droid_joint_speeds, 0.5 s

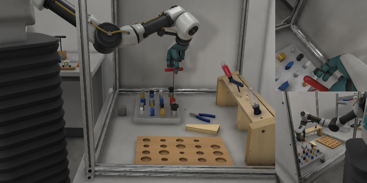R joints 38 34 68 63 -97 -67, 518 -407 970, -2 -1 -100, 46 89 -2, 44, tips 15 17 125, 24 76 126, 6 77 125, -10 41 65, -22 40 58. Torso joints 439. Base. Camera -455 -1327 1315, 61 73 -32, 77 -64 -1

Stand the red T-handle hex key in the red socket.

[0.03, 0.04, 0.09, 0.04, -0.08, 0.09, 0.54, 0.000, 0.000, 0.000, 0.000, 0.000, 0.000, 0.000, 0.000, 0.000, 0.000, 0.000, 0.000, 0.001, -0.002, 0.003, 0.000, 0.000, 0.000, 0.000]
